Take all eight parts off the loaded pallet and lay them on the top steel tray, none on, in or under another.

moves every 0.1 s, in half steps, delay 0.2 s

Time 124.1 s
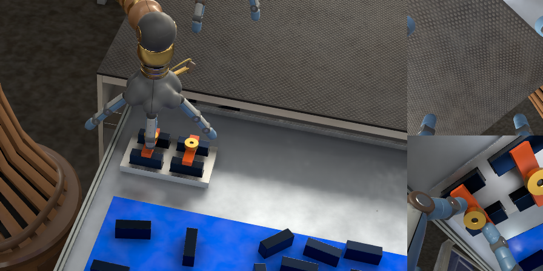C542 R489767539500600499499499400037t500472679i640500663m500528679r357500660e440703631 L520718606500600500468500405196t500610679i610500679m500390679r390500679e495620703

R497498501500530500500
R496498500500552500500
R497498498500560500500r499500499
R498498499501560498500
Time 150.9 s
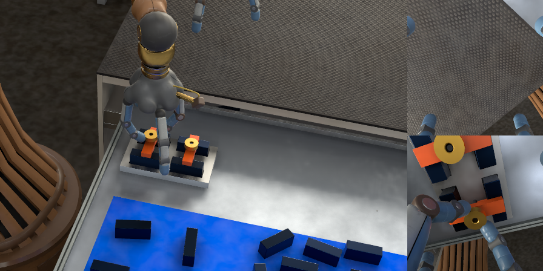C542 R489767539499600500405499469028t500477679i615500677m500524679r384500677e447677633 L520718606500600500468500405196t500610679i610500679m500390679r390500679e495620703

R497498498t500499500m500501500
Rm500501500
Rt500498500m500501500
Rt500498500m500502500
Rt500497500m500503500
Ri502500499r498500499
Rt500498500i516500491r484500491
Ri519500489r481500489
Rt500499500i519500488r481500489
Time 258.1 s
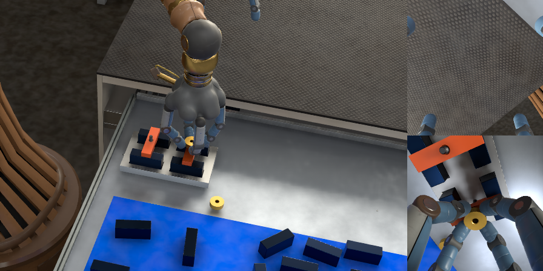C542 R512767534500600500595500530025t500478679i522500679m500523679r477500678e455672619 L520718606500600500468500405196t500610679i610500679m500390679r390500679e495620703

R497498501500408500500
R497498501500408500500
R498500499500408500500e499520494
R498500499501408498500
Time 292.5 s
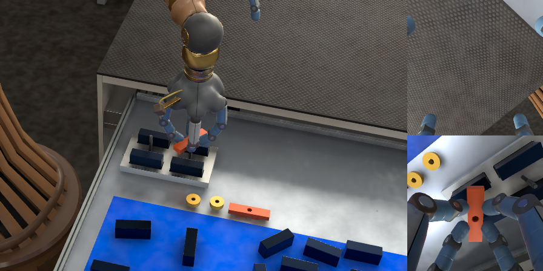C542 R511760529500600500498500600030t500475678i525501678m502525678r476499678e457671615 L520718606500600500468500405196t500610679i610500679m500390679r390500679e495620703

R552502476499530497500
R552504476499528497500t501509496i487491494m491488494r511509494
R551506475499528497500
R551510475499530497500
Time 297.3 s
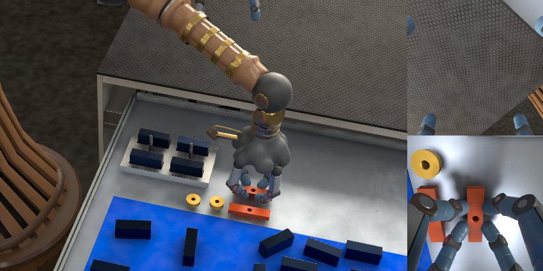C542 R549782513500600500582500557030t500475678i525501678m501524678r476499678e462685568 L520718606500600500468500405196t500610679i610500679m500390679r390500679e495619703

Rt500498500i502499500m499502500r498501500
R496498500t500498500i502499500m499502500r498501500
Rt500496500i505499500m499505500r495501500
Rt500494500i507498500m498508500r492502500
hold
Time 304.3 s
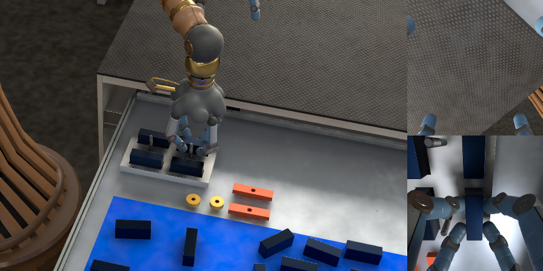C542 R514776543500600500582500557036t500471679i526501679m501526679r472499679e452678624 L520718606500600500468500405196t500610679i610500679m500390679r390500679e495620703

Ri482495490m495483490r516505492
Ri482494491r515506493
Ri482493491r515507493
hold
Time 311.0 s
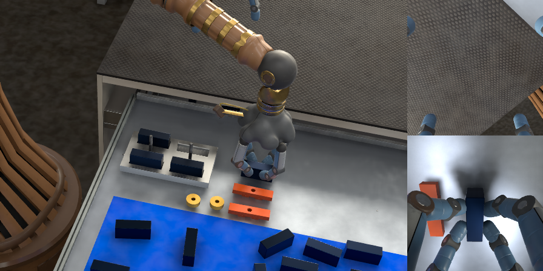C542 R552779529500600500583500557031t500473677i523503677m502524677r476497677e463683579 L520718606500600500468500405196t500610679i610500679m500390679r390500679e495619703

Rt500498500i502499500m499502500r498502500
Rt500497500i503499500m499503500r496502500
Rt500493500i510497500m498510500r492503500
Rt500493501i511496501m497510501r490503501
Rt500497501i507497501m498507501r494502501
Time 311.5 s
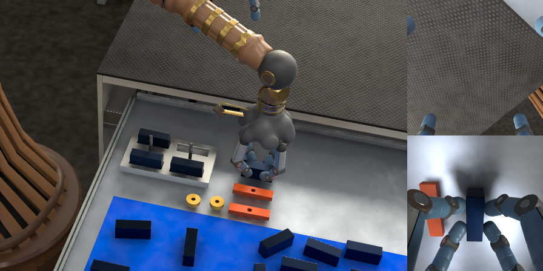C542 R552779529500600500582500557038t500470678i527504678m503527678r473497678e463683579 L520718606500600500468500405196t500610679i610500679m500390679r390500679e495619703

hold
hold
hold
hold
hold
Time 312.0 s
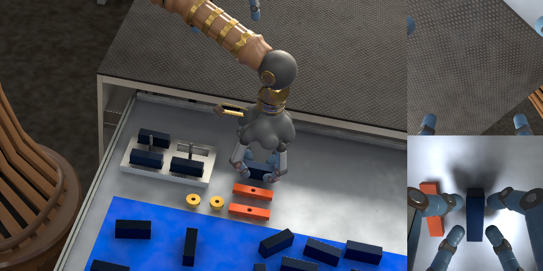C542 R552779529500600500582500557051t500465679i536500679m500535678r464500678e463683579 L520718606500600500468500405196t500610679i610500679m500390679r390500679e495619703

R494498501
R493498500
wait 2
R496496500
R496490500
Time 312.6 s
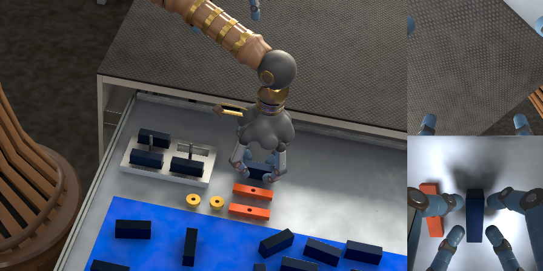C542 R552779529500600500582500557051t500465679i536500679m500535678r464500678e463683580 L520718606500600500468500405196t500610679i610500679m500390679r390500679e495619703

R496482500
R495468497
R495456497
R491446499
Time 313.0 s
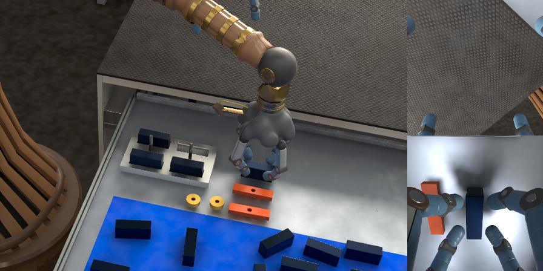C542 R552777529500600500582500557051t500465679i536500679m500535678r464500678e463682581 L520718606500600500468500405196t500610679i610500679m500390679r390500679e495619703

R483440504
R463442510
R437454518
R422474525
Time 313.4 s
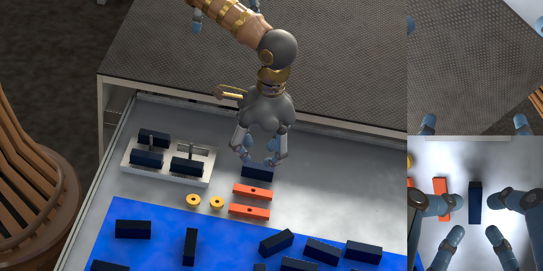C542 R549765530501600500582499557051t500465679i536500679m500536678r464500678e463675586 L520718606500600500468500405196t500610679i610500679m500390679r390500679e495619703

R415492528
R414500525
R415502523
R415502523
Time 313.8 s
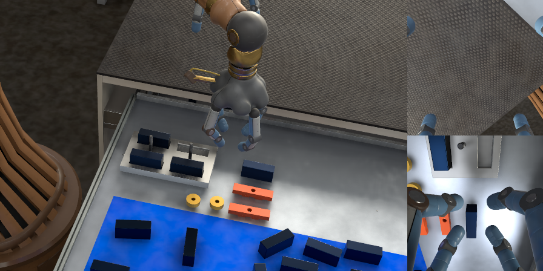C542 R533760535502600500582499557051t500465679i536500679m500535678r464500678e460670606 L520718606500600500468500405196t500610679i610500679m500390679r390500679e495619703

R414502525
R414500525
R413500524
R413500524e473508547
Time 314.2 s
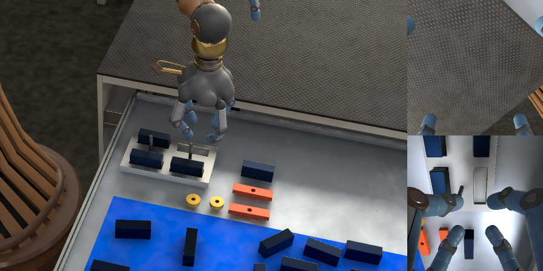C542 R515761540501600500582499557051t500465679i536500679m500535678r464500678e454668622 L520718606500600500468500405196t500610679i610500679m500390679r390500679e495620703

R414502522e475510541
R423508518
R436516517
R462526512
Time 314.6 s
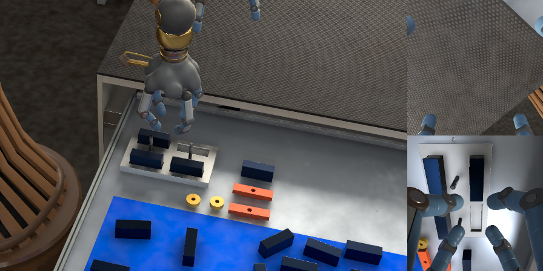C542 R499760545501600500582499557051t500465679i536500679m500535678r464500678e447668634 L520718606500600500468500405196t500610679i610500679m500390679r390500679e495619703

R483534504
R496530500
R497520498
R497508498
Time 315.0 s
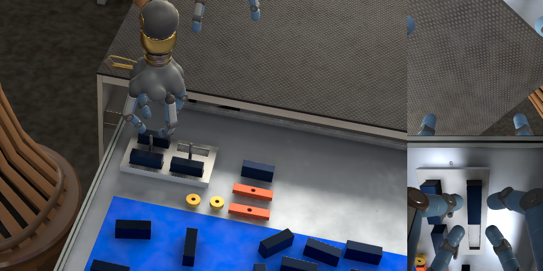C542 R490767548500600500582500557051t500465679i536500679m500535678r464500678e444670638 L520718606500600500468500405196t500610679i610500679m500390679r390500679e495619703

hold
hold
hold
hold
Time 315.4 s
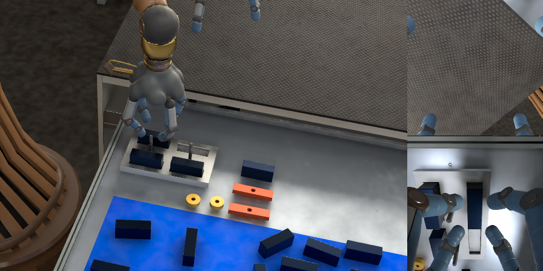C542 R490769548500600500583500557051t500465679i536500679m500535678r464500678e444672638 L520718606500600500468500405196t500610679i610500679m500390679r390500679e495619703

hold
R499500497
hold
R498500499
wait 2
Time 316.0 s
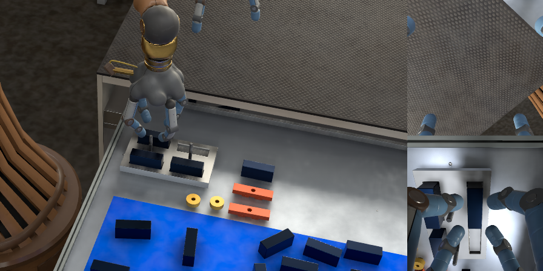C542 R490769547500600500583500557051t500465679i536500679m500536678r464500678e444672638 L520718606500600500468500405196t500610679i610500679m500390679r390500679e495619703

R498502499
R497508498
R497514498
R498518499
R498518499
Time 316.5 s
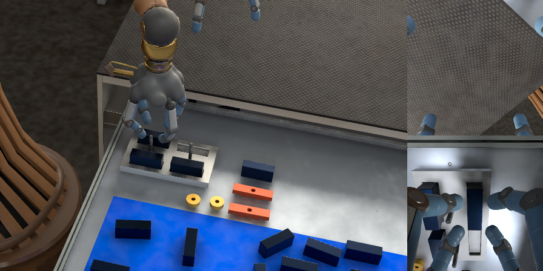C542 R490770547500600500582500557051t500465679i536500679m500535678r464500678e444672638 L520718606500600500468500405196t500610679i610500679m500390679r390500679e495619703

R497518498
R497516498
R497510498
R497504498
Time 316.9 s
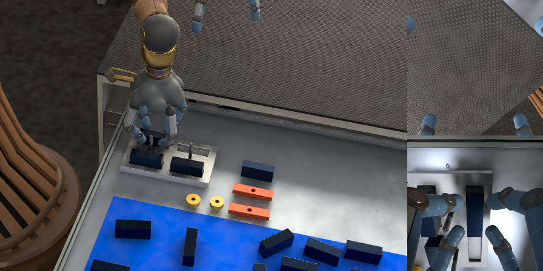C542 R490775547500600500582500557051t500465679i536500679m500535678r464500678e445674637 L520718606500600500468500405196t500610679i610500679m500390679r390500679e495619703

hold
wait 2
Rt500505500i496500500m500496500r504500500
hold
Rt500505500i496500500m500496500
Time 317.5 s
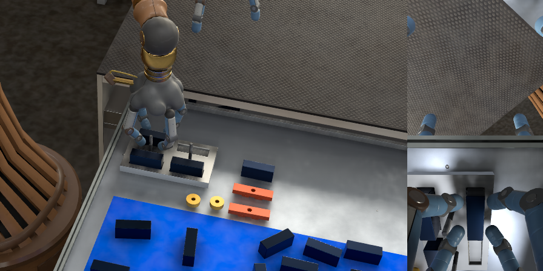C542 R490776547500600500582500557051t500465679i536500679m500535678r464500678e445675637 L520718606500600500468500405196t500610679i610500679m500390679r390500679e495619703

Rt500505500i496500500m500496500r504500500
Rt500505500i496500500m500496500r504500500
Rt500505500i495500500m500496500
Rt500499500i501500500m499500500r504500500
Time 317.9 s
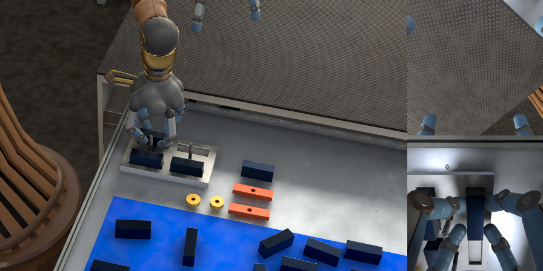C542 R490776547500600500582500557040t500471679i531500679m500531679r469500678e445675637 L520718606500600500468500405196t500610679i610500679m500390679r390500679e495619703

Ri501500500m500501500r504500501
Rt500501499i498500499m500499499r500501500
Rt500509497i489500496m500490496r506501496
Rt500513495i483500493m499484493r513501492
Rt500512495i484499493m499484493r515500493
Rt500512494i485497493m498485493r514501494
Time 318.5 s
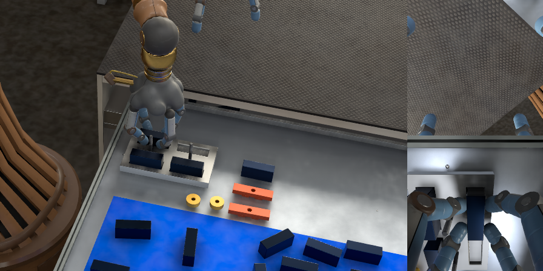C542 R490776547500600500582500557038t500472679i530500679m501530679r472499679e445675637 L520718606500600500468500405196t500610679i610500679m500390679r390500679e495619703

Rt500513494i484496492m497483492r513503494
Rt500515493i482495491m496482491r514504493
Rt500515492i481495490m495481490
Ri481494490r514505493
R497496501
R497494501
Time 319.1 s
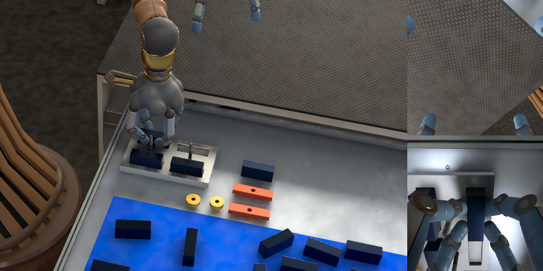C542 R490776547500600500582500557031t500475679i526503678m503525677r477497676e445675637 L520718606500600500468500405196t500610679i610500679m500390679r390500679e495619703

R498490499
R498486499i481492490m494482490r514506493
R498486499
R498486499
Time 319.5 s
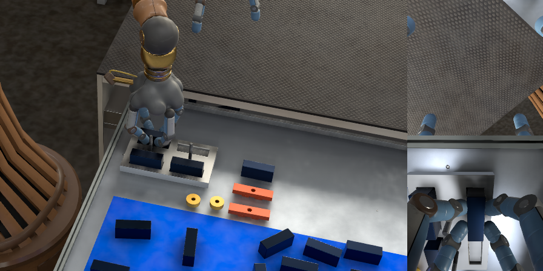C542 R490775547500600500582500557031t500475678i526503678m503525677r477497676e444675637 L520718606500600500468500405196t500610679i610500679m500390679r390500679e495619703

hold
R497496498t500515492i481491490m493482490r513507493
R497498498
Ri481490489m492482490r513508493
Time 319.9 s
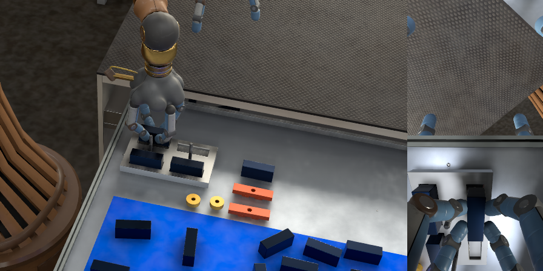C542 R490773547500600500582500557031t500475678i526503678m502525677r477497677e445673637 L520718606500600500468500405196t500610679i610500679m500390679r390500679e495619703

hold
R498494499i481489489r513509493
R496490500
R496482500i482488490
R496476500
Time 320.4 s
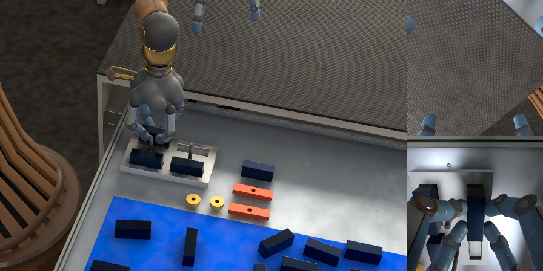C542 R490773547500600500582500557031t500475678i525503677m502525677r476497677e445673637 L520718606500600500468500405196t500610679i610500679m500390679r390500679e495619703

R498470499
R498464499t500516491i482487489m491482490r513510493
R506460499
R517460496
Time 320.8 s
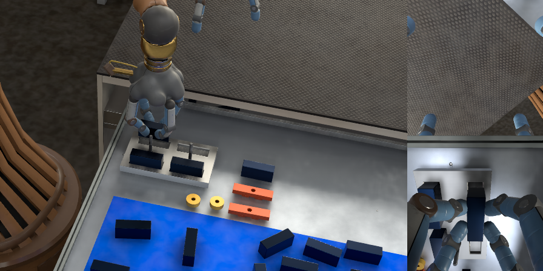C542 R490769547500600500583500556031t500475678i525503677m502525677r476498677e445671638 L520718606500600500468500405196t500610679i610500679m500390679r390500679e495619703

R532468494i482486490r513511493
R551484494
R560498490
R563500489e521518461
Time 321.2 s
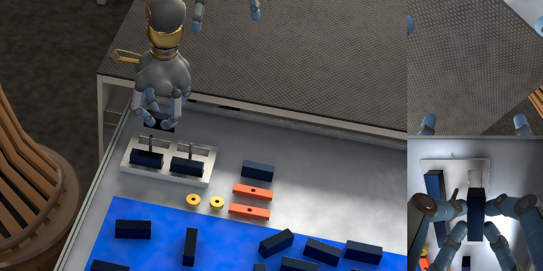C542 R494760547500600500582500557031t500475678i525503677m502526677r476498677e446666636 L520718606500600500468500405196t500610679i610500679m500390679r390500679e495619703

R562498491e523514458
R561500493m490481490
R561498493
R562496491
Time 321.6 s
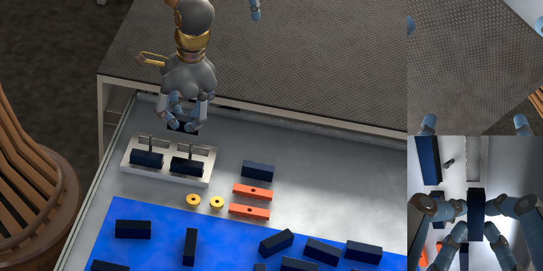C542 R509760545499600500582501557031t500475678i525503677m502526677r476498677e450668629 L520718606500600500468500405196t500610679i610500679m500390679r390500679e495619703

R561498493
R560498494
R560498497
R560502497m489481489
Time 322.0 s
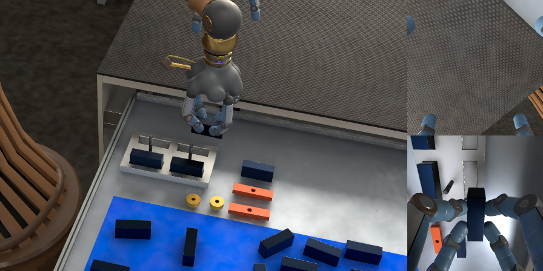C542 R521760544499600500583501556031t500475678i525503677m502526677r476498677e455669620 L520718606500600500468500405196t500610679i610500679m500390679r390500679e495619703

R561506500
R562506503
R562508505
R560512506
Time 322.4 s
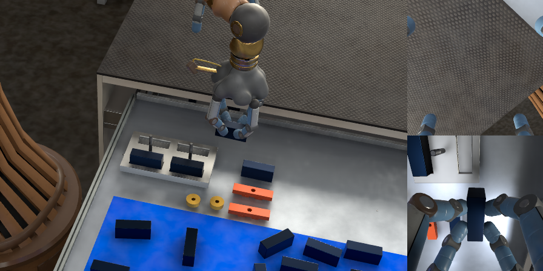C542 R537762544499600500583501556031t500475678i525503677m502526677r476498677e459670610 L520718606500600500468500405196t500610679i610500679m500390679r390500679e495619703

R552520506
R539530505
R524536503
R512536500t500517491i483486491m488481490r514511493
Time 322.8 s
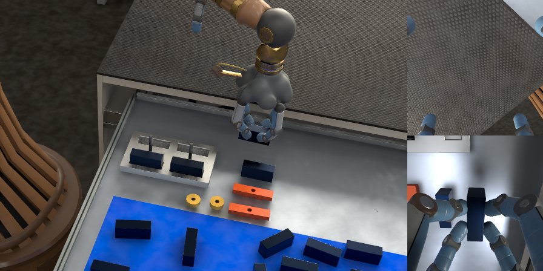C542 R551765545499600499582501557031t500475678i525503677m502526677r476498677e462674597 L520718606500600500468500405196t500610679i610500679m500390679r390500679e495619703

R503534499
R497526498
R496518500
R497512498
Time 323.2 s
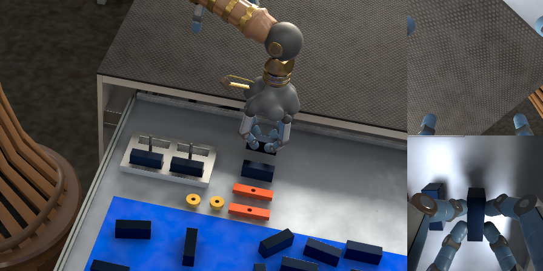C542 R555773545499600500583501556031t500476678i525503677m501526678r476498677e462679589 L520718606500600500468500405196t500610679i610500679m500390679r390500679e495619703

R497506498
hold
hold
R496496500
